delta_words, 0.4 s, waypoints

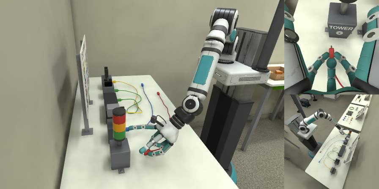R 56 535 544, -64 74 -21, 38 54 75, 90, tips 0 -125 123, 111 -36 130, 10 10 147, 12 -17 93, -13 -5 146. Base. Camera 597, 2 46 89, 100 -5 0

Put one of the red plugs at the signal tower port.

R left 31 down 4 away 14 tipnear 1 cw 6 tipleft 2 close 15t500500500i500500500m492492494r500500501l509506495 B500500500
